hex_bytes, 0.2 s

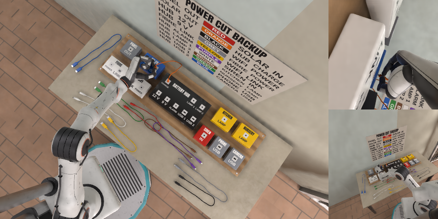R -44 1204 416, 92 35 16, -16 -2 99, 0, tips 26 53 155, 26 78 157, 9 64 89, -15 61 80, -31 59 72. Base. Camera 1277, 0 99 15, 100 0 0

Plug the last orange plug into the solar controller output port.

8417F780C800800800FFD800800800800800800800800800800800800800800800800800800
